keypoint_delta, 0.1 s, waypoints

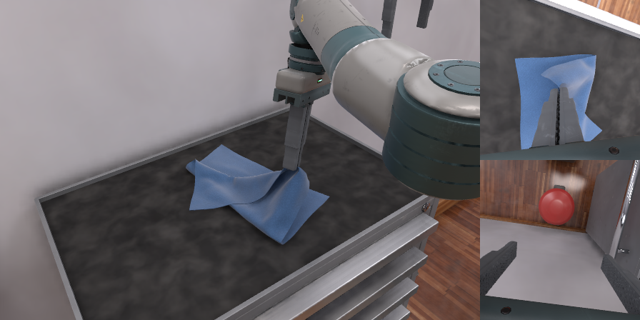R 405 310 1022, 0 100 0, -84 0 -55, 128. L 74 407 587, -15 97 -18, -53 -23 -82, 2. Camera 1468, -3 56 83, 100 5 0

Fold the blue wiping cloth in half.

R500500500499500500499500500 L529530510500499496504501504
